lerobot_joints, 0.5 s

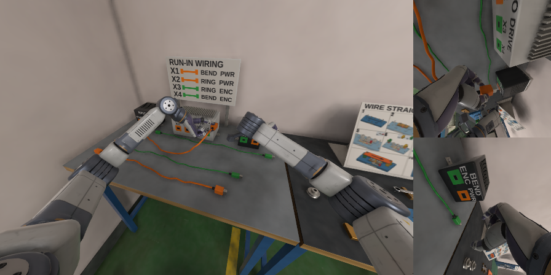R joints 74 12 -68 81 12 -106 32, 674 -117 116, 10 -64 -76, 99 3 10, 43, tips 15 7 126, 15 86 127, 6 43 73, -10 40 65, -21 39 58. L joints 60 41 -40 85 90 -75 147, 670 153 160, 43 -90 -8, 4 -7 100, 7, tips 15 -32 124, 15 -65 125, 7 -45 63, -10 -43 56, -22 -42 51. Torso joints 630. Base. Head 16 36. Camera 134 24 498, 78 22 -59, 28 -96 0
{"right_j1.pos": 74.3, "right_j2.pos": 11.9, "right_j3.pos": -68.4, "right_j4.pos": 81.1, "right_j5.pos": 11.9, "right_j6.pos": -106.3, "right_j7.pos": 32.5, "right_grip.pos": 45, "right_thumb_x.pos": 15.1, "right_thumb_y.pos": 6.5, "right_thumb_z.pos": 125.7, "right_index_x.pos": 15.4, "right_index_y.pos": 86.0, "right_index_z.pos": 126.6, "right_middle_x.pos": 6.0, "right_middle_y.pos": 43.5, "right_middle_z.pos": 73.3, "right_ring_x.pos": -9.7, "right_ring_y.pos": 40.4, "right_ring_z.pos": 65.1, "right_little_x.pos": -21.4, "right_little_y.pos": 39.4, "right_little_z.pos": 58.4, "left_j1.pos": 60.5, "left_j2.pos": 40.6, "left_j3.pos": -39.9, "left_j4.pos": 84.9, "left_j5.pos": 89.9, "left_j6.pos": -74.8, "left_j7.pos": 146.6, "left_grip.pos": 7, "left_thumb_x.pos": 15.2, "left_thumb_y.pos": -32.4, "left_thumb_z.pos": 123.8, "left_index_x.pos": 15.3, "left_index_y.pos": -64.5, "left_index_z.pos": 124.7, "left_middle_x.pos": 6.6, "left_middle_y.pos": -44.7, "left_middle_z.pos": 63.1, "left_ring_x.pos": -10.0, "left_ring_y.pos": -43.3, "left_ring_z.pos": 56.0, "left_little_x.pos": -22.1, "left_little_y.pos": -41.7, "left_little_z.pos": 50.6, "t1.pos": 630.2, "forward.pos": 0.0, "left.pos": 0.0, "turn_left.pos": 0.0, "pan.pos": 16.1, "tilt.pos": 36.0}

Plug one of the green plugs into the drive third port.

{"right_j1.pos": 71.5, "right_j2.pos": 11.2, "right_j3.pos": -69.6, "right_j4.pos": 75.9, "right_j5.pos": 9.7, "right_j6.pos": -100.3, "right_j7.pos": 33.7, "right_grip.pos": 27, "right_thumb_x.pos": 15.3, "right_thumb_y.pos": 18.0, "right_thumb_z.pos": 124.4, "right_index_x.pos": 15.5, "right_index_y.pos": 75.7, "right_index_z.pos": 125.1, "right_middle_x.pos": 6.5, "right_middle_y.pos": 43.5, "right_middle_z.pos": 74.6, "right_ring_x.pos": -9.7, "right_ring_y.pos": 40.0, "right_ring_z.pos": 66.3, "right_little_x.pos": -21.3, "right_little_y.pos": 39.5, "right_little_z.pos": 59.7, "left_j1.pos": 60.5, "left_j2.pos": 40.7, "left_j3.pos": -39.9, "left_j4.pos": 84.9, "left_j5.pos": 89.9, "left_j6.pos": -74.8, "left_j7.pos": 146.6, "left_grip.pos": 0, "left_thumb_x.pos": 20.6, "left_thumb_y.pos": -67.6, "left_thumb_z.pos": 105.9, "left_index_x.pos": 22.3, "left_index_y.pos": -28.7, "left_index_z.pos": 106.8, "left_middle_x.pos": 6.6, "left_middle_y.pos": -44.7, "left_middle_z.pos": 63.0, "left_ring_x.pos": -10.2, "left_ring_y.pos": -43.1, "left_ring_z.pos": 55.9, "left_little_x.pos": -21.6, "left_little_y.pos": -41.8, "left_little_z.pos": 50.9, "t1.pos": 630.3, "forward.pos": 0.0, "left.pos": 0.0, "turn_left.pos": 0.0, "pan.pos": 16.1, "tilt.pos": 36.0}
